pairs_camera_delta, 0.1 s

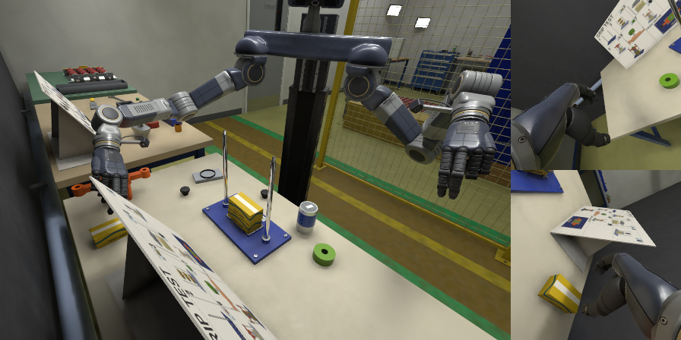R -375 86 612, -24 97 5, 71 21 -67, 72, tips 15 3 125, 23 90 125, 6 90 125, -10 40 66, -22 39 60. L 401 34 493, -2 98 21, 63 -15 76, 73, tips 15 -3 125, 24 -90 125, 6 -91 125, -10 -40 66, -22 -39 60. Base. Camera 517, 5 -86 -51

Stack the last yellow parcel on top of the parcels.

R: position x=-13 y=+24 z=+17 rotation rx=-0.1 ry=-1.0 rz=-0.2 thumb thumb_x=+0 thumb_y=+0 thumb_z=+0 index index_x=+0 index_y=+0 index_z=+0 middle middle_x=+0 middle_y=+0 middle_z=+0 little little_x=+0 little_y=+0 little_z=+0 | L: position x=+0 y=+0 z=+0 grip=-1 thumb thumb_x=+0 thumb_y=+0 thumb_z=+0 index index_x=+0 index_y=+0 index_z=+0 middle middle_x=+0 middle_y=+0 middle_z=+0 ring ring_x=+0 ring_y=+0 ring_z=+0 little little_x=+0 little_y=+0 little_z=+0 | base forward=+0 left=+0 turn_left=+0.0
